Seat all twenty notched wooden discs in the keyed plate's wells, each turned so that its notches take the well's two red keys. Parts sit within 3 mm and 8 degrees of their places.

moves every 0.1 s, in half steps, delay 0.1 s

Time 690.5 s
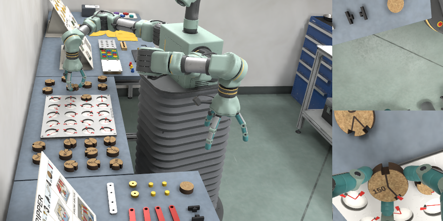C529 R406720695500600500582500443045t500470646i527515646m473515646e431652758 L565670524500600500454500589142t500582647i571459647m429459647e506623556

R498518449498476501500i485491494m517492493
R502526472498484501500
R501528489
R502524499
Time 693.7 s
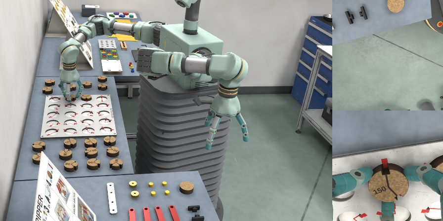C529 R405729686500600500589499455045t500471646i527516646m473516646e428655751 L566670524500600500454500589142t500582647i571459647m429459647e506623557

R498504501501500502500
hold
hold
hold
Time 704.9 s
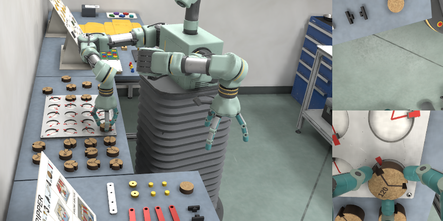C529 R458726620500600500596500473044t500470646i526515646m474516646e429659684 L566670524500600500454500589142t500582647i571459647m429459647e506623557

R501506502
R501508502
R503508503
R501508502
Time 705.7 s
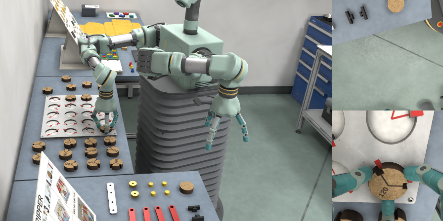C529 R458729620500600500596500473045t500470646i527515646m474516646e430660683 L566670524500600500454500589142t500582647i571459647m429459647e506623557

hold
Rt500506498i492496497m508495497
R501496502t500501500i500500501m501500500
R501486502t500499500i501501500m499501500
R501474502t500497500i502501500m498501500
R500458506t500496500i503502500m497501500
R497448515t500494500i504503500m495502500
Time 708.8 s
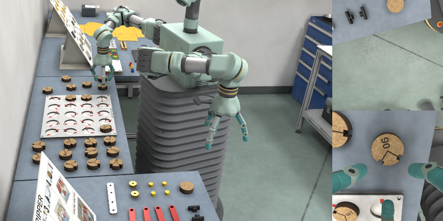C529 R438719726500600499595499470059t500462647i533519647m467519646e460651792 L566670524500600500454500589142t500582647i571459647m429459647e505623556

R483502619
R487504614501502502500e592512550
R488506603
R489508588
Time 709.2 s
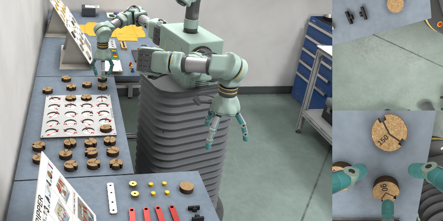C529 R435720745500600499595500469059t500462647i533519647m467519646e476653802 L566670524500600500454500589142t500582647i571459647m429459647e505623556

R490514569
R493524548
R496528527
R498524510
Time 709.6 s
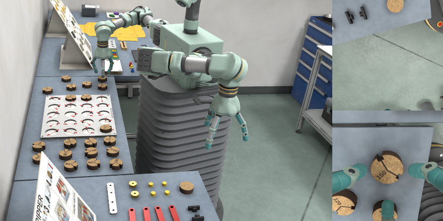C529 R434723754500600500595500469059t500462647i533519647m467519646e482653804 L565670524500600500454500589142t500582647i571459647m429459647e505623557

R501516502
hold
hold
hold
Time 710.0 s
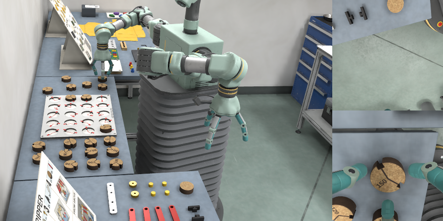C529 R433726754500600500595500469059t500462647i533519647m467519646e481653804 L565670524500600500454500589142t500582647i571459647m429459647e505623557

hold
hold
hold
R503496497
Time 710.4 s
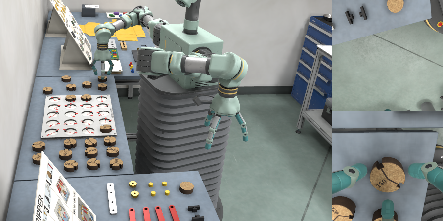C529 R433726754500600500595500469059t500462647i533519647m467519646e481653804 L565670524500600500454500589142t500582647i571459647m429459647e505623557

hold
hold
hold
hold
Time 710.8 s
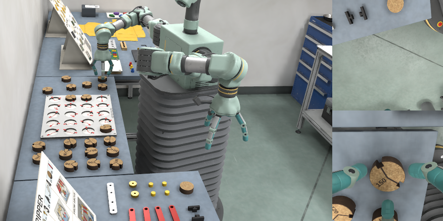C529 R434726754500600500595500469059t500462647i533519647m467519646e481653804 L565670524500600500454500589142t500582647i571459647m429459647e505623557

hold
hold
hold
hold
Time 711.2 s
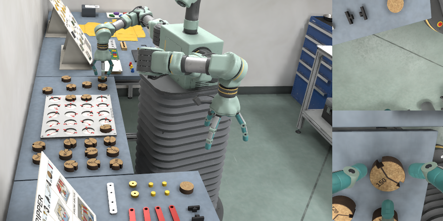C529 R434726754500600500595500469059t500462647i533519647m467519646e481653804 L565670524500600500454500589142t500582647i571459647m429459647e505623557

hold
hold
hold
hold
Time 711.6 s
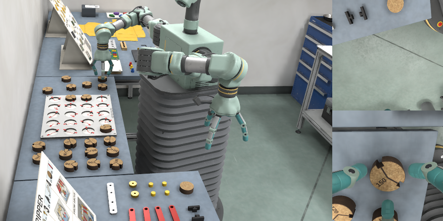C529 R434726754500600500595500469059t500462647i533519647m467519646e481653804 L565670524500600500454500589142t500582647i571459647m429459647e505623557

hold
hold
hold
hold
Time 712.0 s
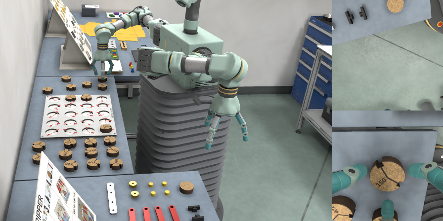C529 R434726754500600500595500469059t500462647i533519647m467519646e481653804 L565670524500600500454500589142t500582647i571459647m429459647e505623557

hold
hold
hold
hold
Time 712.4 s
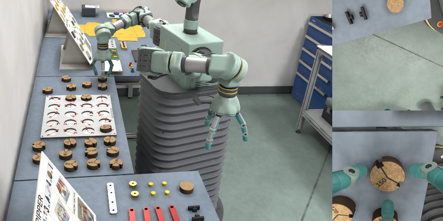C529 R434726754500600500595500469059t500462647i533519647m467519646e481653804 L565670524500600500454500589142t500582647i571459647m429459647e505623557

hold
R500502500
R500506500
R500512500
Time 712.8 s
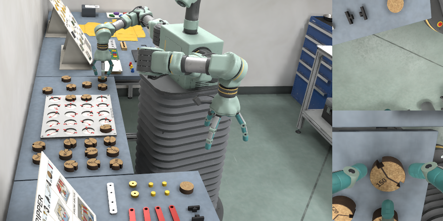C529 R433726754500600500595500469059t500462647i533519647m467519646e481653804 L565670524500600500454500589142t500582647i571459647m429459647e505623557

R500516500
R500516500
R500512500
R501508502
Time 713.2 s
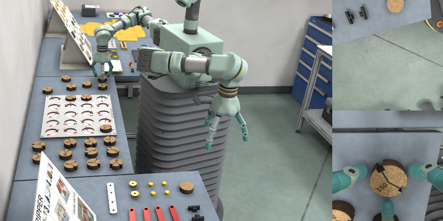C529 R433729754500600500595500469059t500462647i533519647m467519646e480653804 L565670524500600500454500589142t500582647i571459647m429459647e505623557

R501504502
R501502502
hold
hold
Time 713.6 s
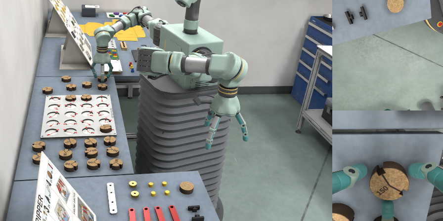C529 R433730754500600500595500469059t500462647i533519647m467519646e480653804 L565670524500600500454500589142t500582647i571459647m429459647e505623557

Rt500504500i496498500m503498500
Rt500512500i490494500m510494500
Ri490494500m510494500
Rt500503499i496498499m504498499
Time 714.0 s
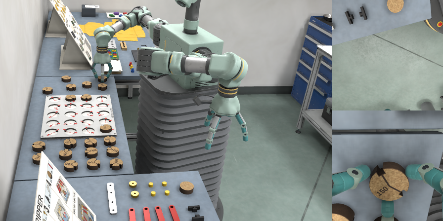C529 R433730754500600500595500469046t500470647i528516647m472516647e480653804 L565670524500600500454500589142t500582647i571459647m429459647e505623557

Rt500505498i492496497m508495497
Rt500510496i486492494m514492494
Rt500512495i484491493m516491493
hold
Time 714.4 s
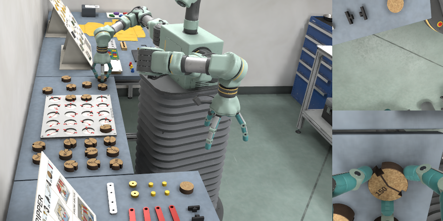C529 R433730754500600500595500469045t500470646i527515646m473515646e480653804 L565670524500600500454500589142t500582647i571459647m429459647e505623557

Rt500511496
hold
Rm515492494
hold
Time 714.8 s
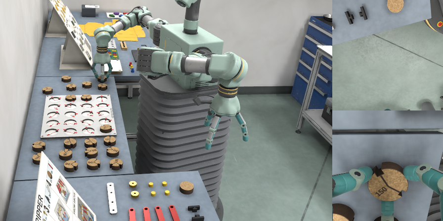C529 R433730754500600500595500469045t500470646i527515646m473515646e480653804 L565670524500600500454500589142t500582647i571459647m429459647e505623557

hold
hold
hold
hold
